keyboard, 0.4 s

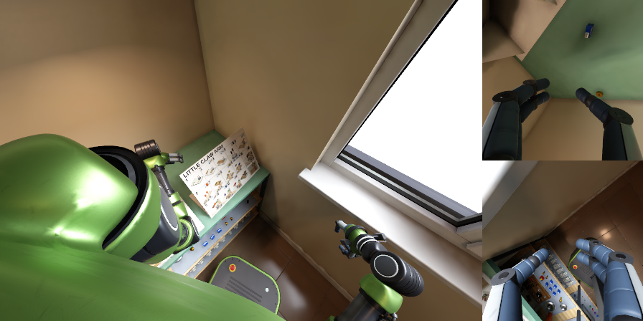R 386 673 139, 13 97 22, 21 19 -96, 41, tips 0 -30 145, 12 28 147, -12 29 147. L -346 682 521, 36 80 48, -91 42 -1, 40, tips 0 29 146, 12 -28 147, -12 -27 147. Base. Camera 1655, 0 79 61, 100 0 0

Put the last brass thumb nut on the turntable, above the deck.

L> x1 B 3 5 -4.4
